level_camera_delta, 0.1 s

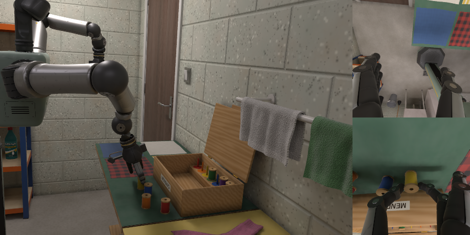R -111 482 1132, 33 94 11, -33 0 95, 26, tips 0 -23 145, 23 91 139, 0 21 146, -23 91 139. L -426 185 1710, 0 100 0, 33 0 -94, 126, tips 0 76 145, 23 -74 147, 0 -74 147, -23 -74 147. Base. Camera 527, 1 20 98, 100 -6 0

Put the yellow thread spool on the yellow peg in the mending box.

R500500500500500500485t500507497i500497502m500487496r500495503 L500500500500500500500 B500500500
